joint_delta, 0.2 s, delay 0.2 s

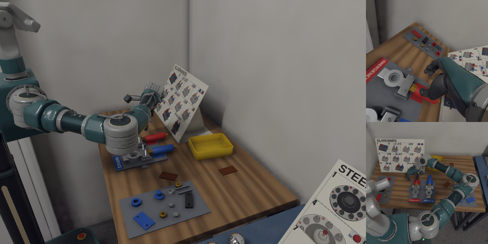R joints 82 57 -82 106 109 -63 -34, 482 -109 971, -7 1 -100, 19 98 0, 44, tips 14 16 124, 22 75 125, 4 76 125, -10 42 60, -22 40 54. Torso joints 679. Base. Camera 51 -1087 1530, 49 74 -46, 83 -56 -1

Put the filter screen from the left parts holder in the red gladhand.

R503486502498495501514501t501500500i501501500m502500500r500498505l501499504 B500500500
